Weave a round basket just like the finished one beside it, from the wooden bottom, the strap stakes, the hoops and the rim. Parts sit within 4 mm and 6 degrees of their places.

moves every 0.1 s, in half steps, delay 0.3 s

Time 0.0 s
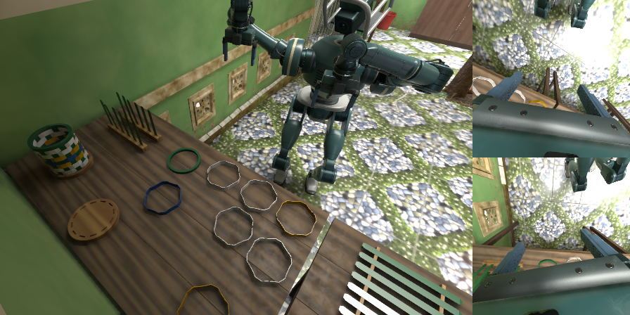C548 R505612487500600500594500466110e504591554 L588623420500600500594500467110e660590417

hold
R508514500502500491500e502500504 L512502492503484500500e517488502
R523538502505502480500e503500508 L531504480506456500496e538480502
R537554501508504470500e497512506 L549506469508434500500e555488496
R544558499511504464500e486530498 L559508467511424499494
R556566497513504455500e475548489 L560508465513420501500
R576572496515506444497e472560486 L559508464511418502500
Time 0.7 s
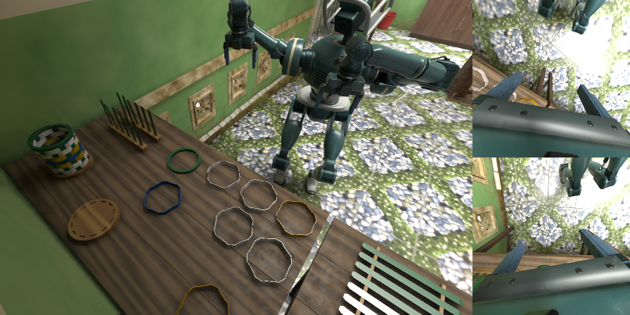C548 R509617488510599503593492465110e504591555 L593623418500600503599501487106e664588418

R597568490520510435500e472564480 L557508463510418504500
R614558484527512428500e471566469 L557510463509418505496
R605538479528512436500e477550466 L549508466507428507500
R577514480524510455500e485520468 L535506475506448505500
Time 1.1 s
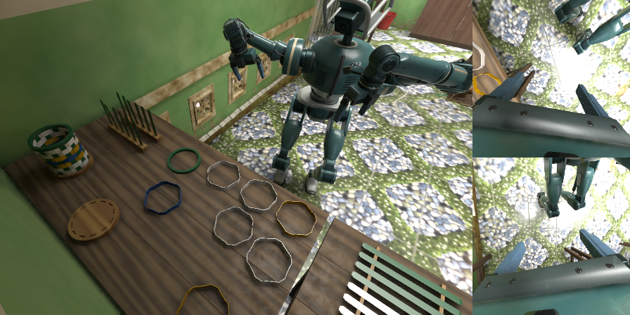C548 R523631487545589512583463459107e500600554 L605625410495599510589500545104e678589416

R560502481519508466500 L527504481504460504500
R553498480518506471500 L524502482502464504500
R555496477521506471497 L527504479502462504500
R570484464532508467500e507422426 L534504474503452505503
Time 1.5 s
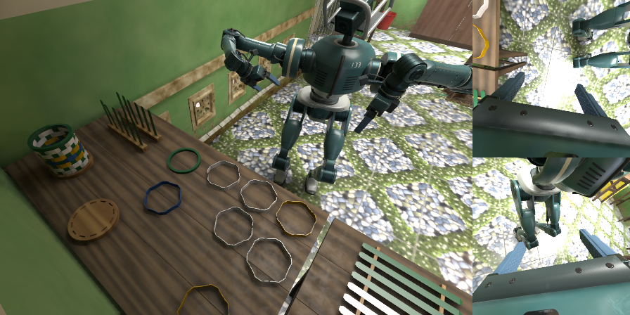C548 R542638483577560521560443444107e495610547 L615627404485598510559500581100e692590417

R588474447543510466495e513418396 L542506471503440508496
R598464432552510472500e521428371 L552506463502428510500
R598456424557510481500e532440371 L556508459501422511494
R596452417559512494500 L556506456498420511500
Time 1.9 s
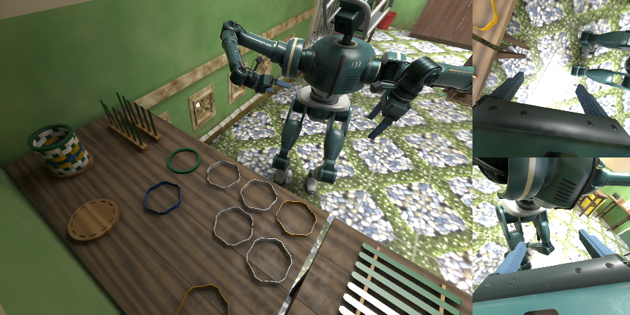C548 R556636477590535527543444429101e495598537 L621627399479598506529500596103e700592419

R596450411560516508496e544460400 L561508453498418511500
R591454407559520521500e535478424 L561508453496418510500
R586460407556528531500e534482441 L561508456495418509496
R577468402552538541500e533478457 L559508459493424507500
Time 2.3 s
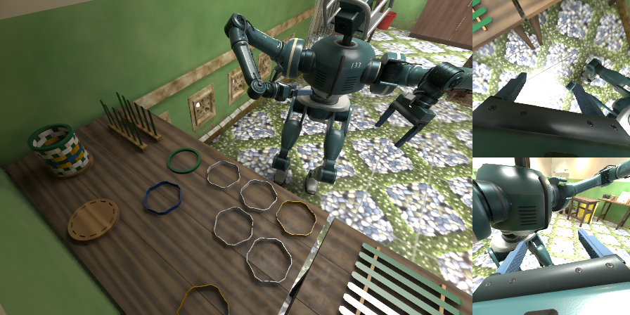C548 R577627460594514530532476409098e502584510 L633629390471595491472501596093e714594424

R561478405545546548497e535470473 L549506466495438506500
R536488409537554549507e535464488 L531504477496458504500
R511498416528562549500e529464504 L514502491
R481504419522568547500e521466516
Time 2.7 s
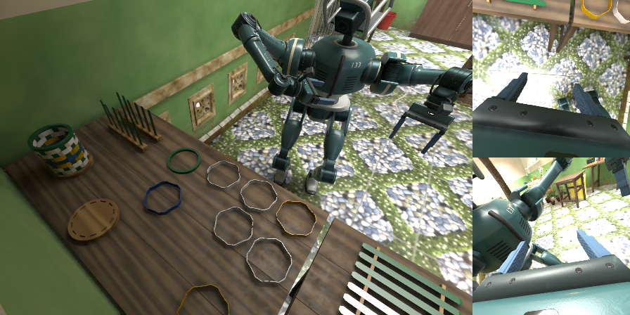C548 R594619440594529517511520403094e510580496 L646631381476593472425500566089e723597430

R455508425515570546497e514472523 L499500501499500499500
R427512432509572543507e512472532
R403514440505574539500e512472538 L500500500
R394514453502570534500e511472539
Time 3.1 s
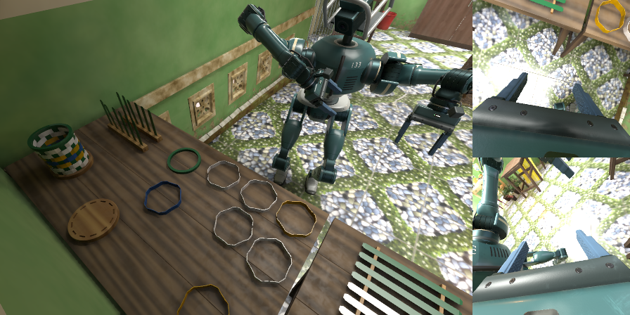C548 R594620423579559486459535416094e516573495 L648631379478592468417500556089e725597431

R398512470500562530500e511474536
R410508481498550523500e510478531
R419506489497542519503e509484526
R443504495498528514500e507490517
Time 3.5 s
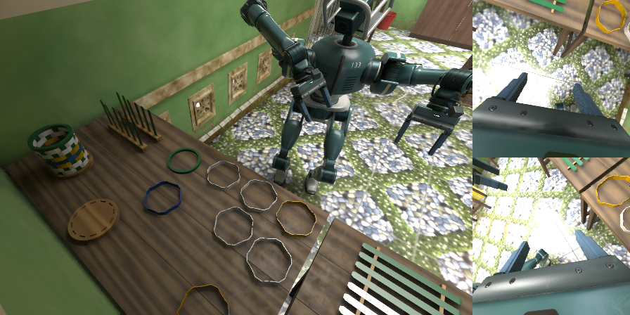C548 R575623412546577456416521450091e518567502 L648631379479592467417500555089e725597431

R474502499499512507496e505494507
hold
R500500500
hold
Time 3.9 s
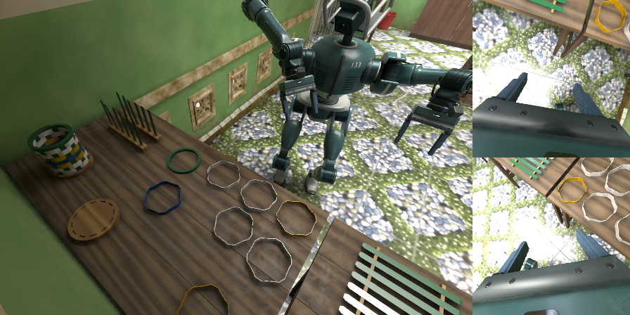C548 R561624410524580446404511473094e519564507 L648631379479592467417500556089e725597431

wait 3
R493496502500502500500
R482492502499504501500
R469486505497508500500
R458482508497512500500
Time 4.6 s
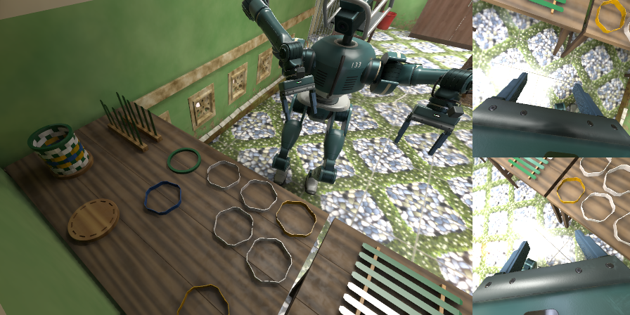C548 R561624410524581446404510473090e520564507 L648631379479592467417500556089e725597431

R447476511497514500500
R438472515496516499500
R430468521494520497500
R422466527494522497500
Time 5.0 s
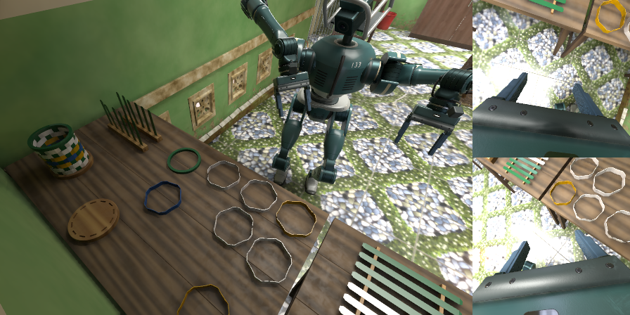C548 R553621411520580443403509479090e519564511 L648631379479592467417500556089e725597431

R417466533494522497500
R412468539494524495500
R409470545493526493500e487520569
R409474550492526491500e488524570
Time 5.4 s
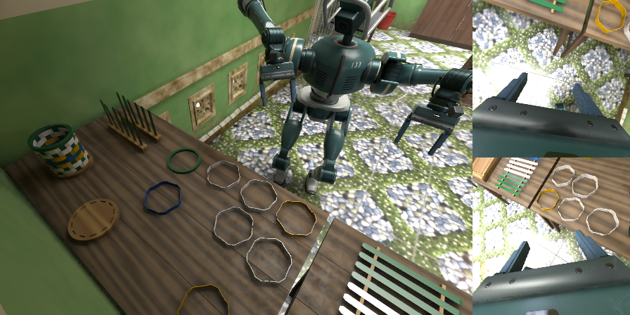C548 R538614416513577437401511493090e516565522 L648631379478592467417500556089e725597431

R411480555494526489500e485534567
R411488560495526488500
R416500561496524486500
R423510560498522485500
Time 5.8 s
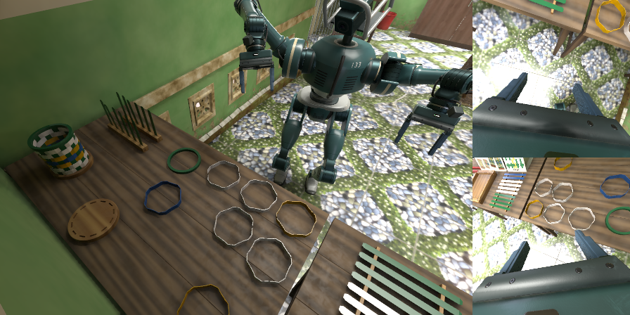C548 R518608426505573431402517511090e512570536 L648631379478592467417500556089e725597431

R431522556498518485500e479564551
R441532551499516483500e475574542
R453540544500512482500e476576532
R465548533502508483500e477574520
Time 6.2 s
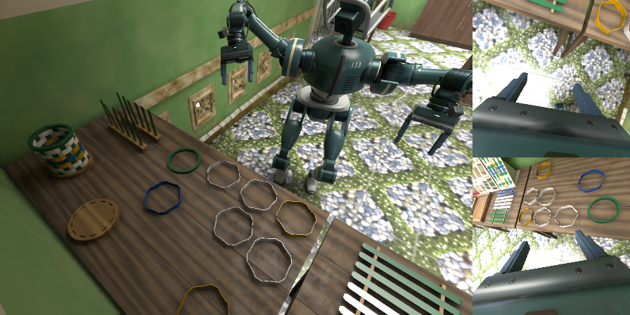C548 R501608439502570429408528526090e508581550 L648631379478592467417500556089e725597431

R477552523503504484500e475576507
R491554510505502486500e476574497
R503554500508498485500e475570483
R515554489508492488500e476564473
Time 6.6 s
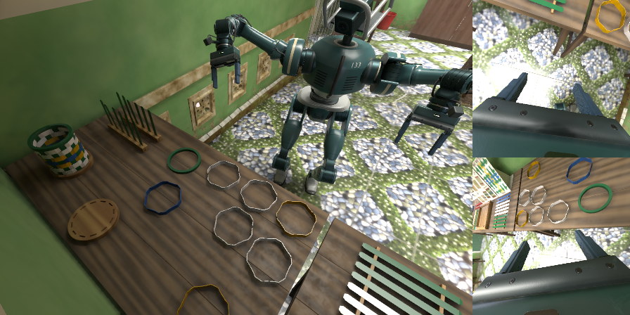C548 R492617447506570428414540533090e503597557 L648631379478592467417500556089e725597431

R524548479508490491500e475560462
R534542471508488494500e475552453
R542536465510486495500e478544443
R545530462511484499500e481532437 Le500500500
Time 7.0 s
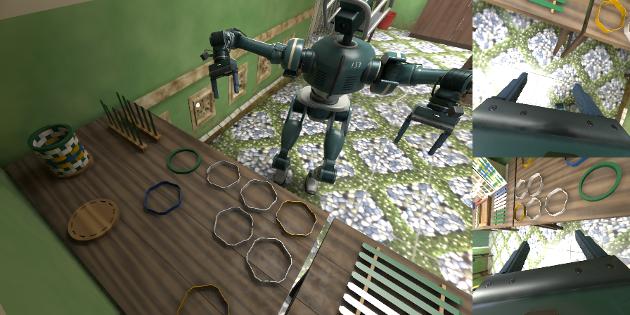C548 R493629446515572432418547532090e498612555 L648631379479592467417500556089e725597431

R547522462512482505500e484524434
R550512462510482509500e486510434 Le501500501
R550510465511482512500e488500436 L500500500
R545502468511484515500e494492438 Le499498501
